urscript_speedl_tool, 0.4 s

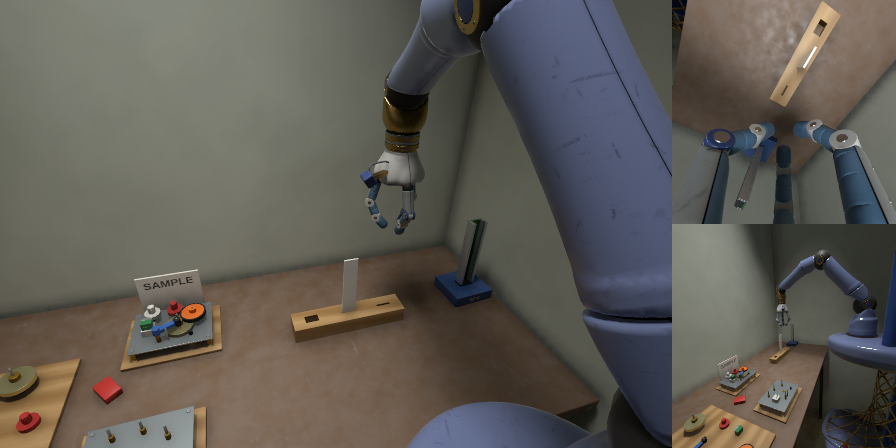R 120 354 627, 1 100 -3, -28 3 96, 25, tips 0 -21 146, 18 10 147, -18 10 147. Base. Camera 586, 1 50 87, 100 -2 0

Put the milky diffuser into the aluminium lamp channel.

speedl(in_tool([0.167, -0.021, 0.009, -0.04, 0.00, -0.02]), a=5)
rq_move(209)
set_thumb([0.000, 0.000, 0.000])
set_index([0.000, 0.000, 0.000])
set_middle([0.000, 0.000, 0.000])
set_base([0.000, 0.000, 0.000])
